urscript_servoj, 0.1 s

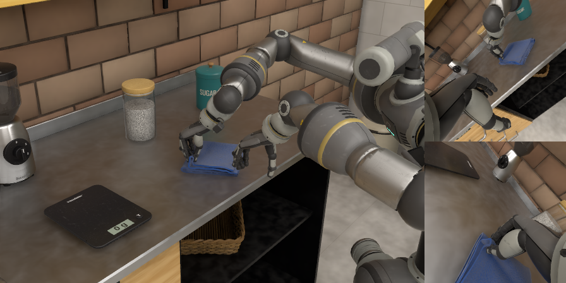R joints -40 146 66 98 64 -68 88, 764 -132 432, 0 0 -100, 96 -27 0, 1, tips 13 30 105, 18 44 106, 4 44 106, -12 44 103, -25 45 94. L joints 137 57 -88 121 91 -64 22, 621 120 537, 0 0 -100, -71 70 0, 57, tips 13 -4 104, 18 -74 105, 4 -74 105, -10 -75 102, -23 -76 91. Torso joints 125. Camera 794 1092 1093, -6 -89 -45, -100 7 1
servoj([-0.6958, 2.5489, 1.1474, 1.7091, 1.1225, -1.1938, 1.5309]) # right
rq_move(250) # right
set_thumb([0.013, 0.030, 0.105]) # right
set_index([0.018, 0.044, 0.106]) # right
set_middle([0.004, 0.044, 0.106]) # right
set_ring([-0.012, 0.044, 0.103]) # right
set_little([-0.025, 0.045, 0.094]) # right
servoj([2.3921, 0.9988, -1.5296, 2.1114, 1.5881, -1.1149, 0.3888]) # left
rq_move(73) # left
set_thumb([0.013, -0.004, 0.104]) # left
set_index([0.018, -0.074, 0.105]) # left
set_middle([0.004, -0.074, 0.105]) # left
set_ring([-0.010, -0.075, 0.102]) # left
set_little([-0.023, -0.076, 0.091]) # left
set_torso([0.125])

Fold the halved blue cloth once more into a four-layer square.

servoj([-0.6998, 2.5540, 1.1467, 1.6932, 1.1246, -1.1868, 1.5225]) # right
rq_move(96) # right
set_thumb([0.013, 0.004, 0.104]) # right
set_index([0.018, 0.071, 0.106]) # right
set_middle([0.004, 0.073, 0.106]) # right
set_ring([-0.011, 0.072, 0.103]) # right
set_little([-0.023, 0.072, 0.093]) # right
rq_move(74) # left
set_little([-0.023, -0.076, 0.092]) # left
